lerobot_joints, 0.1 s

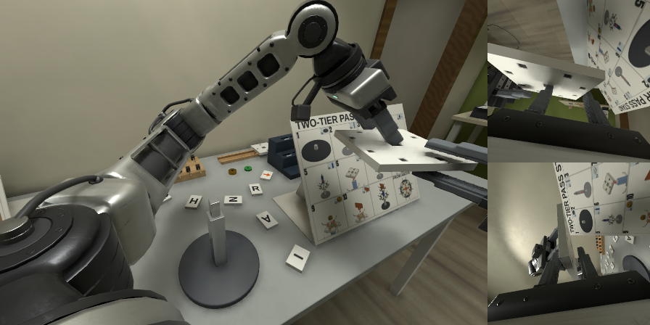R joints 87 38 -83 106 -25 14 24, 461 70 1026, 17 98 0, 0 0 -100, 34. L joints 88 49 -50 108 86 -84 -162, 494 149 1040, 54 -45 -71, 64 77 0, 57. Torso joints 256. Base. Head 48 29. Camera 101 68 1156, 58 65 -49, 74 -67 0
{"right_j1.pos": 86.9, "right_j2.pos": 38.4, "right_j3.pos": -82.9, "right_j4.pos": 105.8, "right_j5.pos": -24.9, "right_j6.pos": 14.0, "right_j7.pos": 24.4, "right_grip.pos": 31, "left_j1.pos": 87.7, "left_j2.pos": 49.3, "left_j3.pos": -50.4, "left_j4.pos": 108.0, "left_j5.pos": 86.4, "left_j6.pos": -83.7, "left_j7.pos": -162.3, "left_grip.pos": 52, "t1.pos": 256.2, "forward.pos": 0.0, "left.pos": 0.0, "turn_left.pos": 0.0, "pan.pos": 48.1, "tilt.pos": 29.1}

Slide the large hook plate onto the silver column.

{"right_j1.pos": 86.9, "right_j2.pos": 38.4, "right_j3.pos": -82.9, "right_j4.pos": 105.8, "right_j5.pos": -24.9, "right_j6.pos": 14.0, "right_j7.pos": 24.4, "right_grip.pos": 0, "left_j1.pos": 87.7, "left_j2.pos": 49.3, "left_j3.pos": -50.4, "left_j4.pos": 108.0, "left_j5.pos": 86.5, "left_j6.pos": -83.7, "left_j7.pos": -162.2, "left_grip.pos": 43, "t1.pos": 256.2, "forward.pos": 0.1, "left.pos": -0.1, "turn_left.pos": 0.0, "pan.pos": 48.1, "tilt.pos": 29.1}
